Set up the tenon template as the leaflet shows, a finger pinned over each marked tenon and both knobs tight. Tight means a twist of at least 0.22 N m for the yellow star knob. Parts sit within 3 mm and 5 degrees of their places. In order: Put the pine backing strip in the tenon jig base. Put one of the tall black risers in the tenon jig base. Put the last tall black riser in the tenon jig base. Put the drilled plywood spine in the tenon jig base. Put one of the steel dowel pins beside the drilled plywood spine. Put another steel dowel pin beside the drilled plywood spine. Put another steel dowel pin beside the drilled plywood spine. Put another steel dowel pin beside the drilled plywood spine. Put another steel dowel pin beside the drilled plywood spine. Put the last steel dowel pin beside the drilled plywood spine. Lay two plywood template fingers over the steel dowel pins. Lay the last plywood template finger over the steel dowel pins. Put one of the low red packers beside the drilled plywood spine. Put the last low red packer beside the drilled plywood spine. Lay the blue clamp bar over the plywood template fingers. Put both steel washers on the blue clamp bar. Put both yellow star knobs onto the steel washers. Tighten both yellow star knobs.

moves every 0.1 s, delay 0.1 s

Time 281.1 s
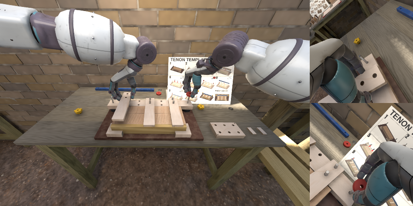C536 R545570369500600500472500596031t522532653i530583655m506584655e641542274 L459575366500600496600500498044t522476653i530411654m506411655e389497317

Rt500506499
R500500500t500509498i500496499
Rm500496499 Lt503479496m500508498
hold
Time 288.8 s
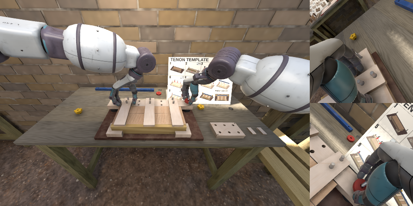C536 R545582368500600500472500596030t522533653i530583654m506584654e642548273 L459584366500600494600500498061t522483653i530401654m506402654e389502319

R500504500
R500504500
R500503500
R500503500
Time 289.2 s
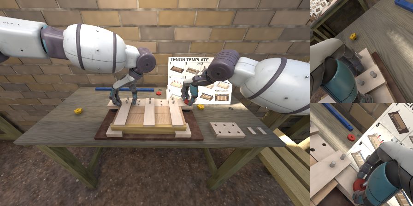C536 R545583368500600500472500596030t522533653i530583654m506584654e642549273 L459584366500600494600500498061t522483653i530401654m506402654e389502319

R500502500
R500503500t499508498
Rt499509498i499495499m501495498
R500503500
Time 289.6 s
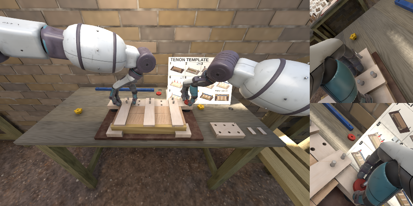C536 R545584368500600500472500596030t522533653i530583654m506584654e642549273 L459584366500600494600500498061t522483653i530401654m506402654e389502319

R500500500t499510498i499494499
hold
Rt500510498
hold
